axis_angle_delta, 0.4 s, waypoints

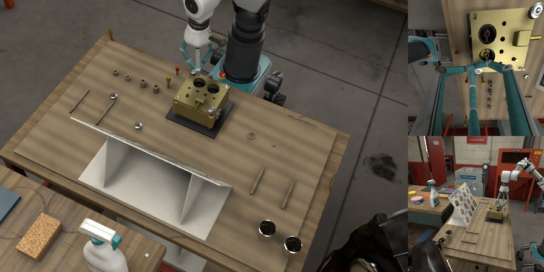R 556 54 124, -1 0 -100, 88 -47 -1, 8, tips 0 -9 198, 12 -3 198, -7 -8 195. Base. Camera 1451 534 1250, -51 -24 -83, -51 86 7

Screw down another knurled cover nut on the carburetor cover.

position: 0.1 -0.1 -0.1; rotation: 0.19 0.10 -0.98 0.4; gripper: 0.0; thumb: 0.0 0.5 -0.2; index: -1.1 0.3 -0.2; middle: 0.6 0.8 0.0
base: 0.0 0.0 0.0
